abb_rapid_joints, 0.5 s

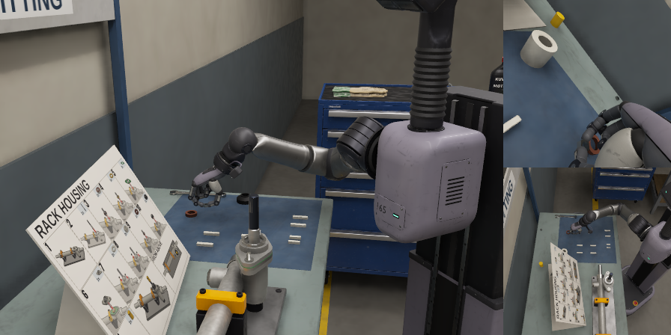R joints 139 128 54 127 -132 -82 36, 347 -441 43, 0 0 -100, 83 -56 0, 3, tips 14 27 90, 16 49 92, 5 37 54, -8 36 48. Torso joints 735. Base. Camera 782 759 572, -41 -86 -31, -90 43 -1
MoveAbsJ [139.4,127.6,54.4,127.4,-131.6,-81.9,36.5], vmax, fine, tool0;
g_MoveTo 3.4;
Set_thumb [14.3,27.0,90.0];
Set_index [15.8,48.7,91.7];
Set_middle [5.5,37.3,54.1];
Set_ring [-8.2,35.8,48.4];
Set_torso [734.6];
Set_base [0.0,0.0,0.0];

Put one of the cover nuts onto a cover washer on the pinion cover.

MoveAbsJ [143.5,120.0,62.7,127.4,-116.6,-88.8,28.1], vmax, fine, tool0;
g_MoveTo 0.4;
Set_thumb [14.7,30.8,88.6];
Set_index [16.2,45.5,89.3];
Set_middle [5.5,37.3,54.0];
Set_ring [-8.2,35.0,49.0];
Set_torso [733.1];
Set_base [0.0,0.1,0.0];
